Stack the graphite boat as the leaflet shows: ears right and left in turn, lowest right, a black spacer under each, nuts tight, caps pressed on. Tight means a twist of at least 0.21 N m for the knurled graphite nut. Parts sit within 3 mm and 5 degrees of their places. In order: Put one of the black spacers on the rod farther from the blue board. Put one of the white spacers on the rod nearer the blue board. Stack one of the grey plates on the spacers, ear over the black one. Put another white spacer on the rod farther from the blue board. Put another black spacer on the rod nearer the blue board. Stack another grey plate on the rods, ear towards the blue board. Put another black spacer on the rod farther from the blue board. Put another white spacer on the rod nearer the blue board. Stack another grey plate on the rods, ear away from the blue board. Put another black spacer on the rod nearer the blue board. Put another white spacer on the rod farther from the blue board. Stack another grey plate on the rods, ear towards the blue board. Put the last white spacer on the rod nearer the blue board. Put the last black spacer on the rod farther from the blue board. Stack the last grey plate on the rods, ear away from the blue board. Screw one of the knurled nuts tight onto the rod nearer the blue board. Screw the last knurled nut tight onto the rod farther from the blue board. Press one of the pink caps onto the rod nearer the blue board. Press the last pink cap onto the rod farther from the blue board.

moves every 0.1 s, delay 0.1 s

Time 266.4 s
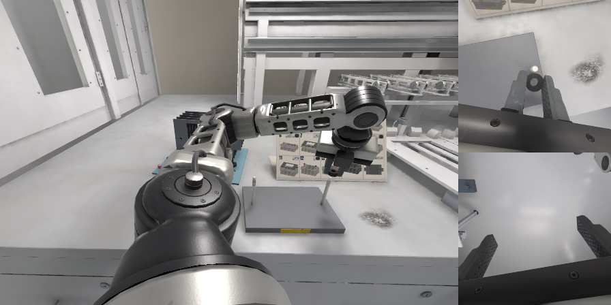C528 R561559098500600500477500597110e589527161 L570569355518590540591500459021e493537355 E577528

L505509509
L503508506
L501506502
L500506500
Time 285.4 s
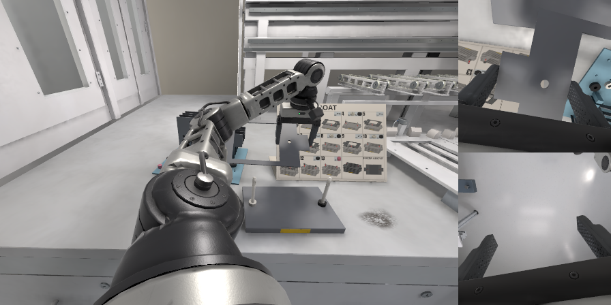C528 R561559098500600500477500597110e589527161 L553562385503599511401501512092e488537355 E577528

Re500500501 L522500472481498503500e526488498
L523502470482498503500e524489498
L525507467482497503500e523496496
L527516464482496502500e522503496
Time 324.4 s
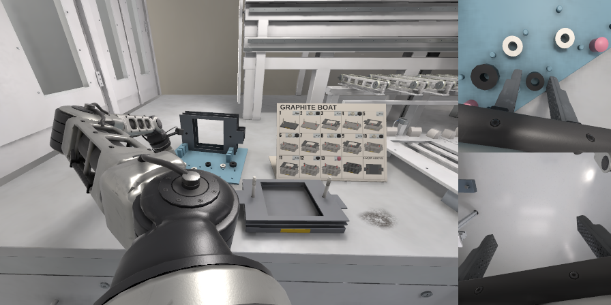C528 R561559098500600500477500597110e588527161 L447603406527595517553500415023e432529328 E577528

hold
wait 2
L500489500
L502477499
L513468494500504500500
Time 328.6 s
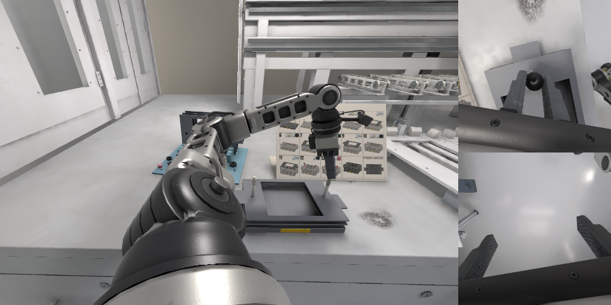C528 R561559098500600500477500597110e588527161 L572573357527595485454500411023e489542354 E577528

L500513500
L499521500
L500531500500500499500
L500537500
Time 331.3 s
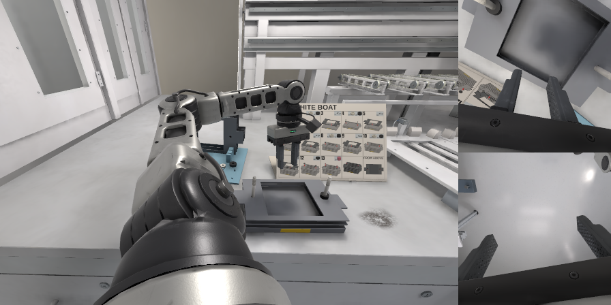C528 R561559098500600500477500597110e588527161 L542574372508599492402506481036e470527352 E577528

L453505526510542505500
L453505525508542506500
L453506523505542507500
L454507521502542509500
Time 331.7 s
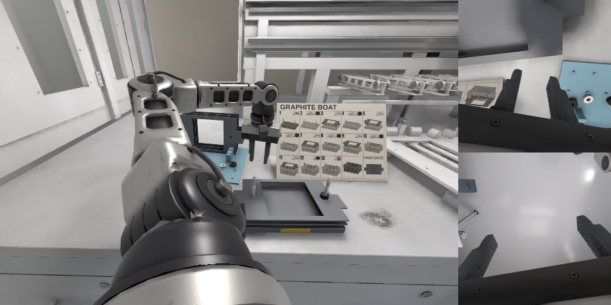C528 R561559098500600500477500597110e588527161 L518576384498600504412497548036e456515344 E577528

L455507520500541512500
L455507519498541513500
L455507519497541514500
L455507520498541514500
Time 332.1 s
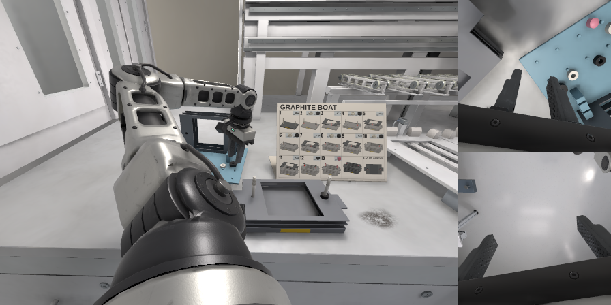C528 R561559098500600500477500597110e588527161 L501579391487599507451487586036e453513342 E577528

L456508520498541514500
L456507520497541513500
L456507520497540513500
L457507520498540513500
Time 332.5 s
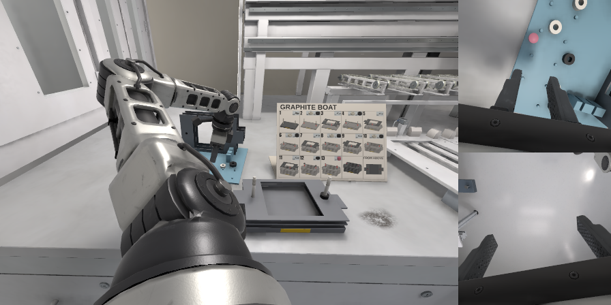C528 R561559098500600500477500597110e588527161 L482583400474595516512487598036e450510339 E577528

L460508519498538513500
L469513516498530511500
L478519511499521507500
L489522506499512504500
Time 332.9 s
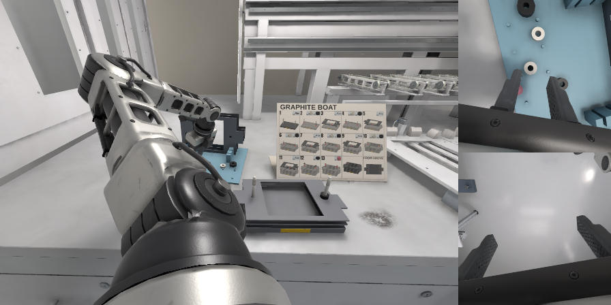C528 R561559098500600500477500597110e589527161 L465587408469591528562497578036e447509336 E577528

L496520502500505502500
L500512500
hold
hold
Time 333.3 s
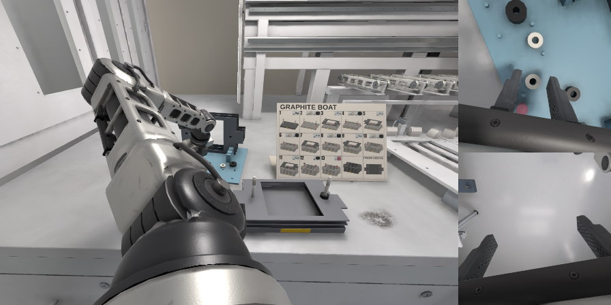C528 R561559098500600500477500597110e588527161 L462595409469590531571500571036e447511337 E577528

L500508500
L500515500
L501518501
L501515500
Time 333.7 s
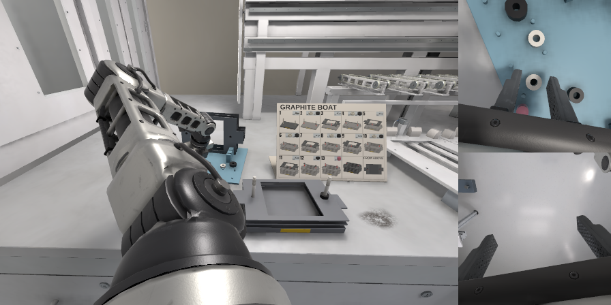C528 R561559098500600500477500597110e588527161 L462599409469590531571500571036e448513339 E577528

L501509500
L500503500
hold
L500500500500500500464
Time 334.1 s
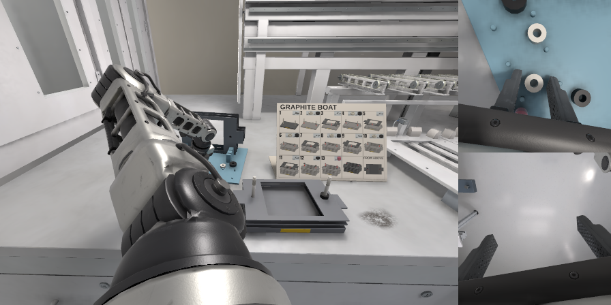C528 R561559098500600500477500597110e588527161 L462602409469590531570500571036e449514339 E577528

hold
hold
hold
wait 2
L500489500e494499496
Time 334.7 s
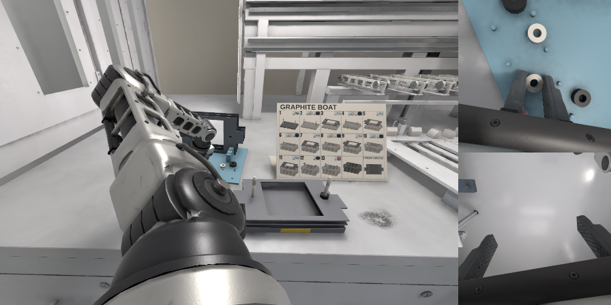C528 R561559098500600500477500597110e588527161 L462602409469590531570500571022e449514340 E577528

L501476498
L509466491
L518461483500501500500
L527463475500502500500
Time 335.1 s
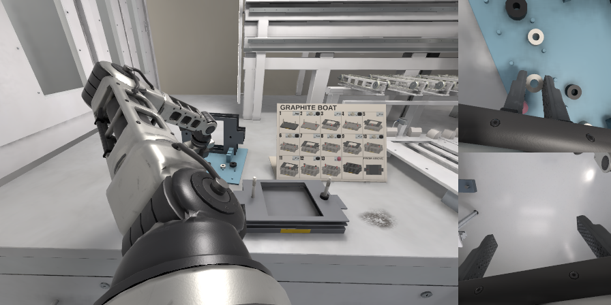C528 R561559098500600500477500597110e589527161 L464594408469590531571500571022e446511336 E577528

L532469469
L534473467499501500500
L535474467499502500500
L536476465
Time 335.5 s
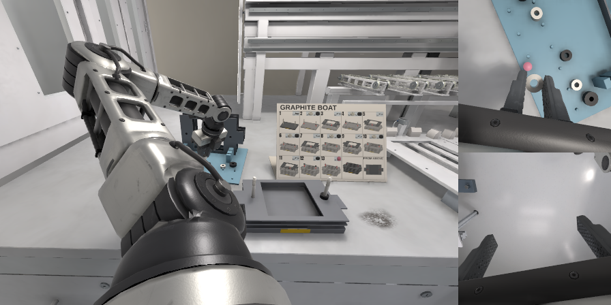C528 R561559098500600500477500597110e589527161 L476579396470590532572500569022e444504331 E577528

L538480464499501500500
L539486463499502500500
L540491462
L540495462500502500500
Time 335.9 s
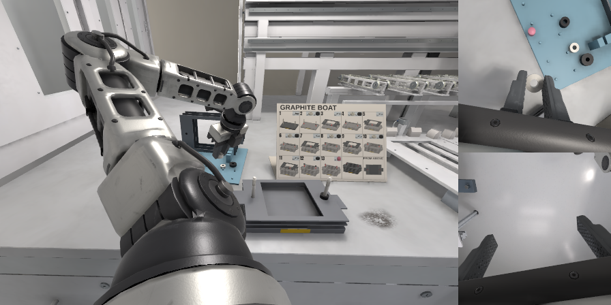C528 R561559098500600500477500597110e589527161 L493570380471590532574500567022e446501332 E577528

L540499462500502500500e520512520
L540503461499502499500
L539505462
L531504470500501500500e529516521
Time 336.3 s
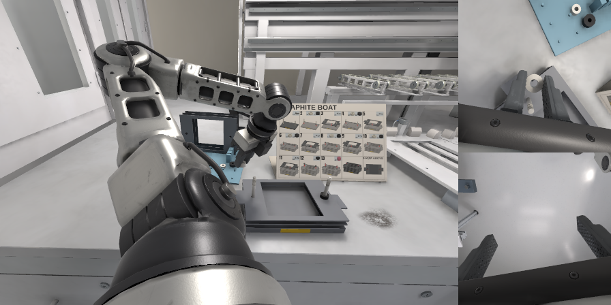C528 R561559098500600500477500597110e589527161 L510569364472590533576500565022e455505340 E577528

L522503479500501500500e523507513
L511502489
L504501496
hold
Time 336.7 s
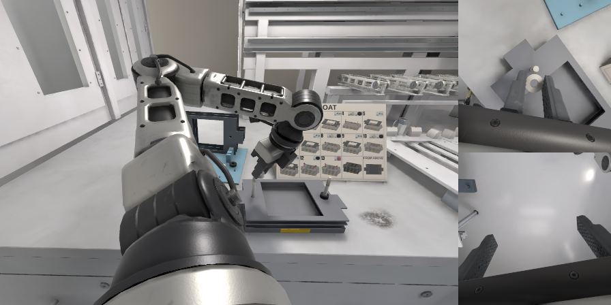C528 R561559098500600500477500597110e588527161 L520570354472590534577500564022e464510346 E577528

hold
L497502504
L493503508
L492503510
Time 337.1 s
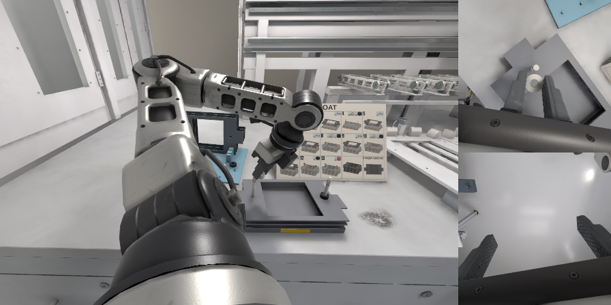C528 R561559098500600500477500597110e588527161 L520570355472590534577500564022e464510346 E577528

L493503510
L495504506
L498505502
L500506500
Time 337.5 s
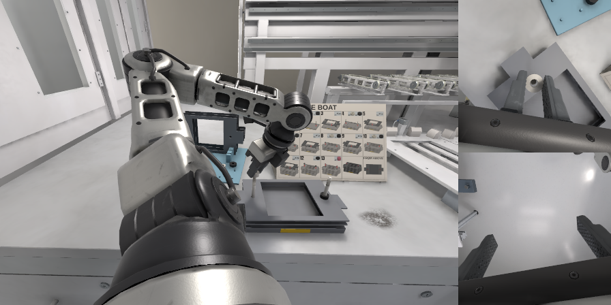C528 R561559098500600500477500597110e589527161 L517572358472590533577500564022e461507344 E577528

L500508500
L500514500
L500521499
L500531500
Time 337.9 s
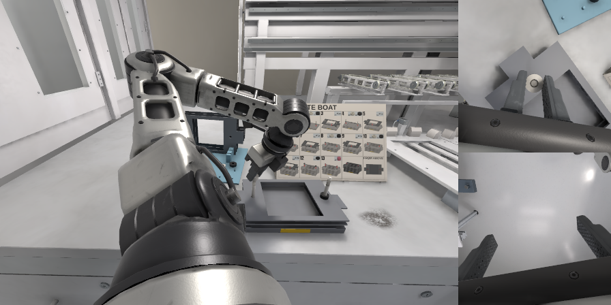C528 R561559098500600500477500597110e589527161 L517576358472590534577500564022e462508344 E577528

L500537500
L500531500
L500519499
L500508500
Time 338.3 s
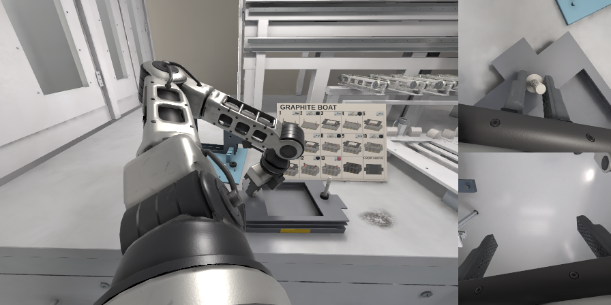C528 R561559098500600500477500597110e588527161 L516591358472590534577500564022e466513348 E577528

L500502500500501500515
L500500500500501500514
hold
hold
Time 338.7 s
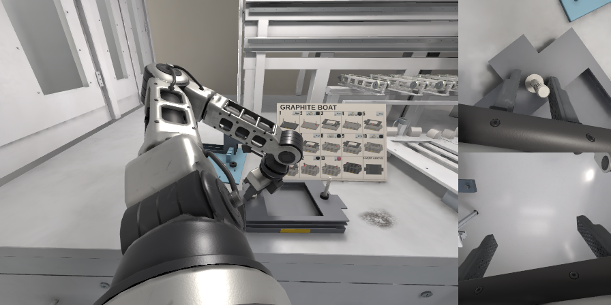C528 R561559098500600500477500597110e589527161 L516592358473590534577500563036e466513348 E577528

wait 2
L500488500
L500475500
L500461501500499500500
L498454504501498499500
